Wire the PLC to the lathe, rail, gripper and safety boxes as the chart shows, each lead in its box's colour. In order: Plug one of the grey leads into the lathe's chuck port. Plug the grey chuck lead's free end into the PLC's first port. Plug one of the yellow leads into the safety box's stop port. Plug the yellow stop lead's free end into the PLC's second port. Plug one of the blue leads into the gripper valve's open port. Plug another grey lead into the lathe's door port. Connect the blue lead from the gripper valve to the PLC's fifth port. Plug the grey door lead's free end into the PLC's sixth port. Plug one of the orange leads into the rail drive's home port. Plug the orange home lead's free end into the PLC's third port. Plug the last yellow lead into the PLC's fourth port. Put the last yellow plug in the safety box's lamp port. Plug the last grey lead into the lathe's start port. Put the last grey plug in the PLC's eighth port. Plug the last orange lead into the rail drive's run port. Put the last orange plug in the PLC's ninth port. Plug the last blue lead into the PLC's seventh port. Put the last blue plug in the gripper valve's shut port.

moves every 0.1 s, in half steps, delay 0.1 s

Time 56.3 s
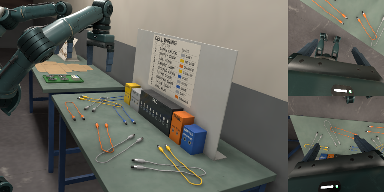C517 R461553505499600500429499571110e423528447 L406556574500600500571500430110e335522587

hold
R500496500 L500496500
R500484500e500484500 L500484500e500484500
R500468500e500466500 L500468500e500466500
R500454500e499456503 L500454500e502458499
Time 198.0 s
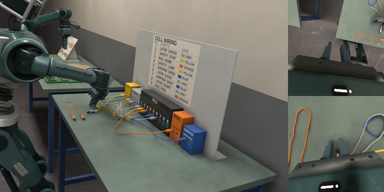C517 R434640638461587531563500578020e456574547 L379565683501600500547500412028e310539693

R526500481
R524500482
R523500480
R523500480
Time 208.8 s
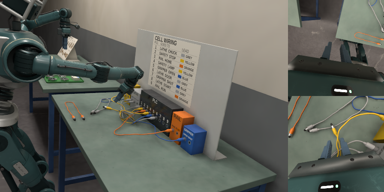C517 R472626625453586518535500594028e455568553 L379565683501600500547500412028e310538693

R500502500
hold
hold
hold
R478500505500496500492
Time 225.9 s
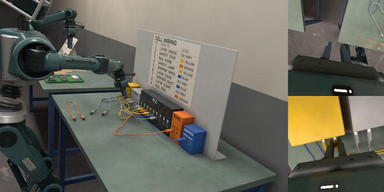C517 R483631659527595515546500411013e452564578 L384565694501600500547500412028e315538704

hold
R500500500500500500500
hold
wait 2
R500500500500502500515 L503502496
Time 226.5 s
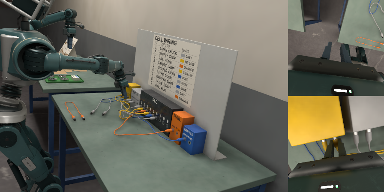C517 R483631659527595515547500412013e452564578 L384565694501600500547500412028e315538704

R500500500500500500500 L522518478499494503500
R497494499500500500500 L543534458497486506500
R492466493500502500500 L557544443495482507500
R487438484 L565550436496480505500
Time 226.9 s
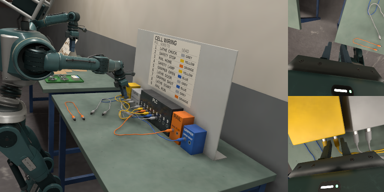C517 R482629659527595514546500411028e452564578 L391570687497600499553500415028e320535704

R488430458 L566552433496478505500e578454493
R496438431 L568552432494480506500e585456489
R506450412 L569552431494480506500e592466485
R510464403 L568552432494478506500e596480483
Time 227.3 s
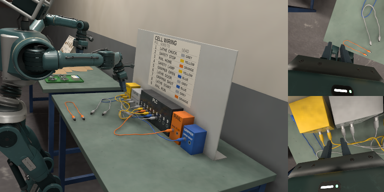C517 R481615648528595515546500411028e459555567 L406581673493600495565501424028e337525703

R511474400 L568552432493478504500e596488479
R512478399 L569552431493478504500e598496475
R516482397 L570552433493478504500e596504471
R516484397 L570550433491480505500e593510466
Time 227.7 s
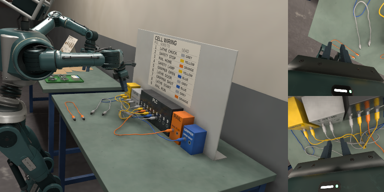C517 R483609626528595515546500411028e467550545 L421593658489599489577501436028e359522698

R514484398 L570552433493480504500
R513484396 L571552430492478502500
R514484398 L572552432492478502500
R514482398 L572552432492478502500e579536453
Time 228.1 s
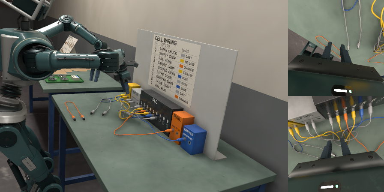C517 R486605603528595515546500411028e468548522 L436605643488598481586501449028e379526690

R514484398 L570554433492478502500e573538450
R513484396 L569556434492478502500e567546449
R514484398 L568558437492480502500e560554448
R514482398 L565558441491480500500e554556449
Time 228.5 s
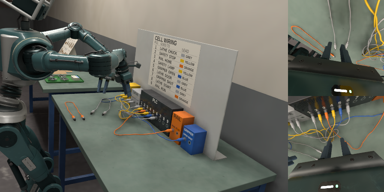C517 R490601580528595515546500411028e462548501 L451617628489596474593501463028e396535679

R514482398 L552550453494482501500
R513482401 L535536469497488499500
R512484402 L519518485
R512484406 L507506496499498498500
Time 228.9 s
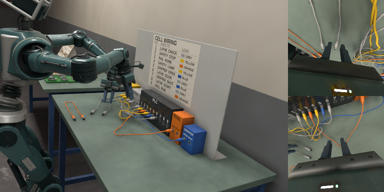C517 R493597558528595514546500411028e451550482 L461627619491595469596501473028e405545670

R511486425
R507492448 L500500500
R503496473
hold
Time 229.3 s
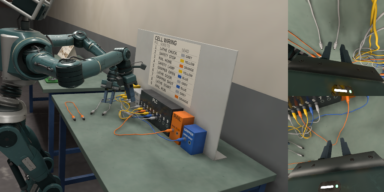C517 R495594543528595514546500411028e441553472 L461627619491595469596500474028e405546669

hold
hold
R500500500501500502500
L499502498
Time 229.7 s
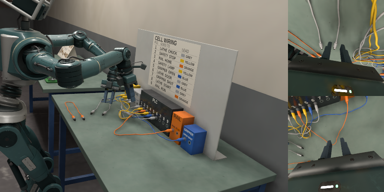C517 R495594543528595514546500411028e441553471 L461627619491595469596500474028e405546669

R500500500500500500500 L497510483500498500500
L495520466
L491528459500496500500
L492532461
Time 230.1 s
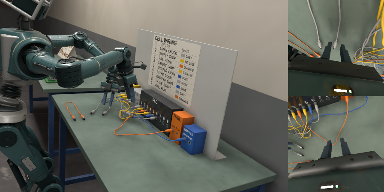C517 R495594543528595514546500411028e441553471 L461630614492595469597500475028e406547667

L495536471500498500500
L498536480500498500500
L498530488
L498522492e504508491
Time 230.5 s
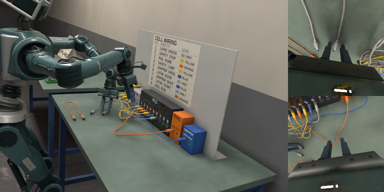C517 R495594543528595514546500411028e441553471 L460638608492595469597500477028e409551664

L499512498
hold
hold
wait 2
L500502500500500500472
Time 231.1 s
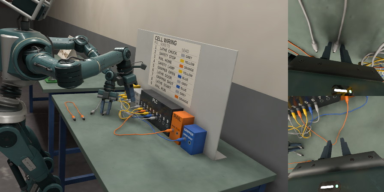C517 R495594543528595514546500411028e441553471 L459639607493595468597500477028e409552663

hold
hold
hold
hold
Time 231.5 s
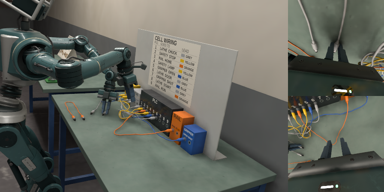C517 R495594543528595514546500411028e441553471 L460639607493595468597500477014e409552663

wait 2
L498482501500504500500
L498466501500510500500
R500500500 L500468500500524500500
L499480503500540500500
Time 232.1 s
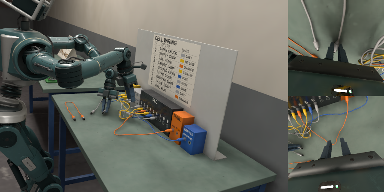C517 R495594543528595514546500411028e441553471 L459636607492595469596500474014e409550663

L499484503500552500500e509506479
L497482504500560500500e514508472
L497480504500564500500e513508470
L498482505500566500500e512508468
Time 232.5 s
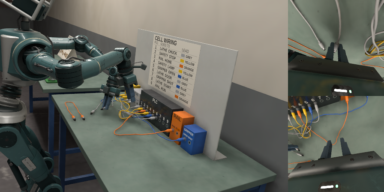C517 R495594543528595514546500411028e441553471 L459631608481595474580500440014e410552660

L498482505500566500500e511502466
L499482507500564500500e511500466
L502482508500564500500e510498465
L504482507500564500500
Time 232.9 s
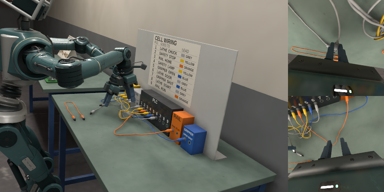C517 R495594543528595514546500411028e441553471 L459627609470595487541500409014e413552653

L507482508502564499500
L507482508500564500500
L508482510500566500500
L511484512500566500500e502490476
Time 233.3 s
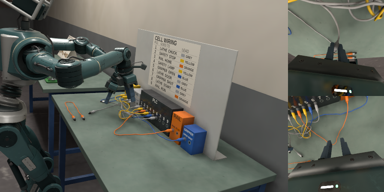C517 R495594543528595514546500411028e441553471 L460623611467595502492500400014e414552646

L513488511500564500500e502486476
L516490512500564500500
L517490514500564500500
L518494513500566500500
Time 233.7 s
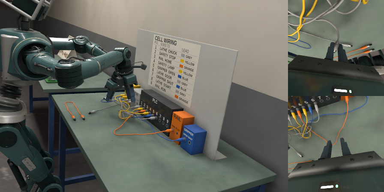C517 R495594543528595514546500411028e441553471 L462620614473594518446500416014e415550641

L520498512499566498500
L522502511499564498500e499490503
L523502512500564500500e497488504
L522504511500566500500e498488508
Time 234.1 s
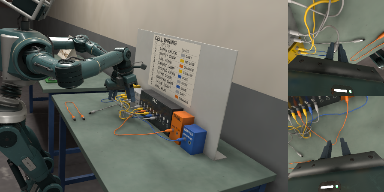C517 R495594543528595514546500411028e441553471 L467619617485595529412500452014e415548641

L520504512500564500500e495488516
L520506512500564500500e496492521
L521508509499564498500e496494525
L520508507497564499500e496492525
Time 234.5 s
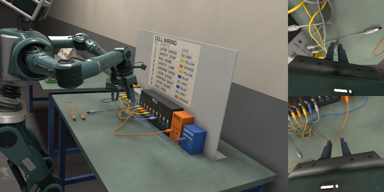C517 R495594543528595514546500411028e441553471 L472620619500594533400500501014e414546644

L519508505500564500500
L519510505500564500500
L518512504500564500500
L516512505500564500500e492498530
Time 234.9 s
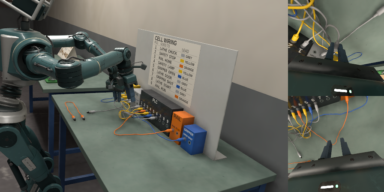C517 R495594543528595514546500411028e441553471 L476622620516594529412500548014e413545650

L515510503497560499500
L514510501499552498500
L513514502500540500500
L515516506500526500500
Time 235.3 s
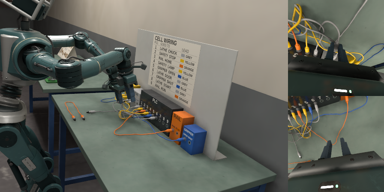C517 R495594543528595514546500411028e441553471 L480625621527594519443500582014e411546656

L518522508500512500500
L519524510
L513516507
hold
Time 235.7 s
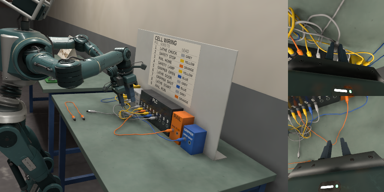C517 R495594543528595514546500411028e441553471 L483629623529595515453500588014e411551657

hold
hold
hold
L514508501500502500500
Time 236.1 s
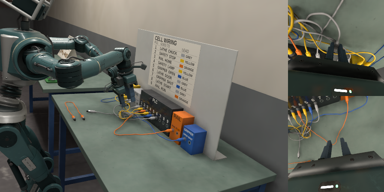C517 R495594543528595514546500411028e441553471 L484630623529594515453500588014e412551656

L531512501
L533510507
L529504511
L528500514
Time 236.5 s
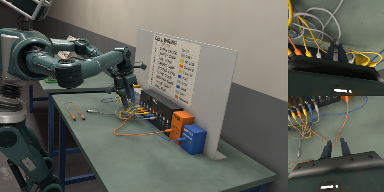C517 R495594543528595514546500411028e441553471 L489632624528595515454500589014e413555653

L531500515
L531500515
L528500514
L523500512
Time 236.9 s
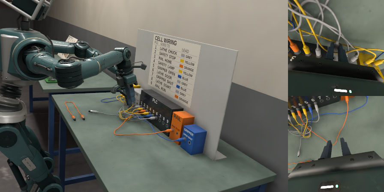C517 R495594543528595514546500411028e441553471 L495632627528595515454500589014e414559649

L519500510
L518502508
L520500512
L521500513
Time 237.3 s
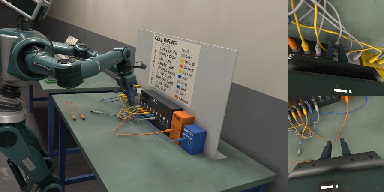C517 R494594543528595514546500411028e441553471 L498632628527595515454500589014e414562645

hold
hold
L511502508
L501502502e497480520
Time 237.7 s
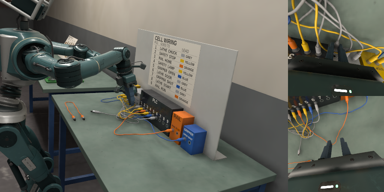C517 R494594543528595514546500411028e441553471 L498632628526596514453499589014e414562644

L492500498
L484500493
L484500493
L490500494
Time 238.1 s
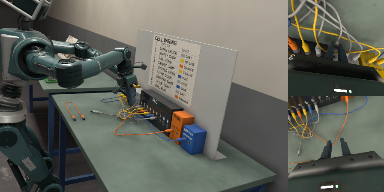C517 R495594543528595514546500411028e441553471 L497632628529595515454500589014e414559648

hold
hold
L498500501
hold
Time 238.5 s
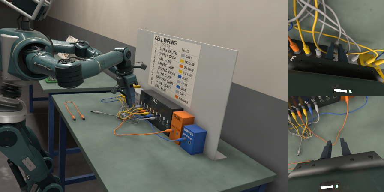C517 R495594543528595514546500411028e441553471 L495632627529595515454500589014e414558649

L500500500
hold
hold
L505486504
L509474509
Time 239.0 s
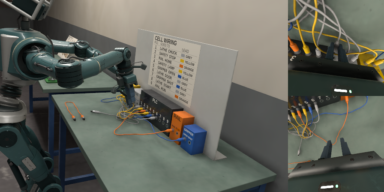C517 R495594543528595514546500411028e441553471 L495631627529595515454500589014e414558649

L512480509
L512492509
L513500507
L513500507
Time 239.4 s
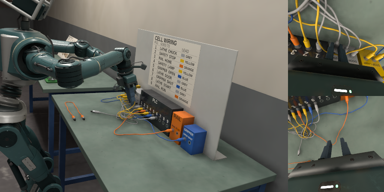C517 R495594543528595514546500411028e441553471 L497628629529595515454500589014e414557649

L509500504500498500500
hold
hold
L511502508
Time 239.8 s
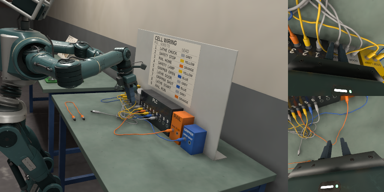C517 R495594543528595514546500411028e441553471 L498628629528595515453500588014e414558647

L518502511
L519502510
L520502512
L519502510
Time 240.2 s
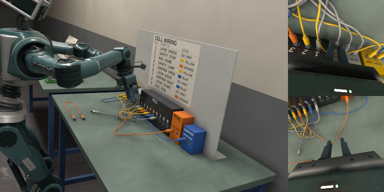C517 R495594543528595514546500411028e441553471 L500628630527595515453500588014e415560644

L514502508
hold
hold
L506502503
L497502499
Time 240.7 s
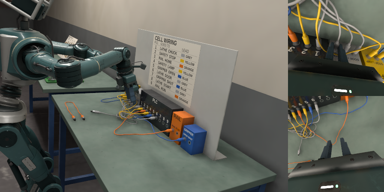C517 R494594543528595514546500411028e441553471 L500628630527595515453500588014e415561643

hold
L496500497
hold
hold
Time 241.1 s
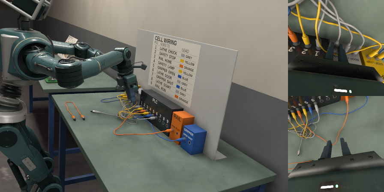C517 R495594543528595514546500411028e441553471 L500628630529595515453500588014e414559646

R493504516500484500500 L496500497501500502514
R485510531501468497500 L496494497
R477516545503456496500 L488466495
R472522552503446496500 L479436500e490440535
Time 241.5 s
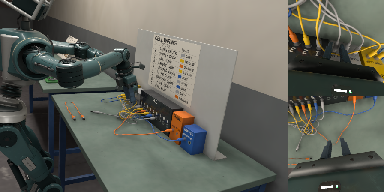C517 R493596548526595519560500420028e441553472 L499627630528595515453500588027e414559645

R470522558503440496500 L458430519
R467522560503436498500e514498513 L437438542
R466522562506436499500e520496519 L424452561498500501500
R467522560506436499500e523500524 L419466568
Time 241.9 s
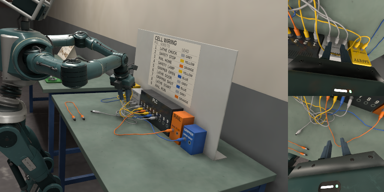C517 R486601560516594532589500455028e444553474 L489612635529594515453500588028e410545659

R468522557504438500500e526502527 L421476572
R466522558504438500500e529502532 L419482573
R466522558506438499500e531500540 L419484573
R465522556504438500500 L420486574
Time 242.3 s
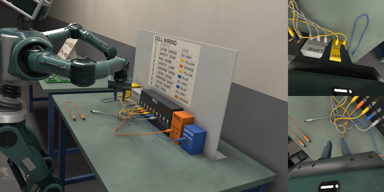C517 R478606574499592539600500502028e450553481 L471607651529594515453500588028e396535679

R467520555505438502500 L420484574
R466522553505436502500 L420484574e412482560
R465524552504436503500 L419484573
R467526551504438503500 L421484572
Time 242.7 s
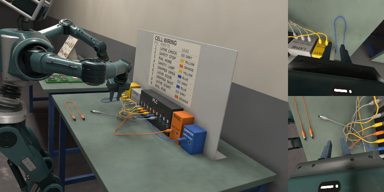C517 R470611586479590537587500549028e458554492 L454604667529594515453500588028e377532694

R467528551504438503500 L420486574
R468526550505438504500 L422486573e397508537
R469528547503438505500 L422484573e397512528
R470532544502438503500 L422484573500500500500e395522522
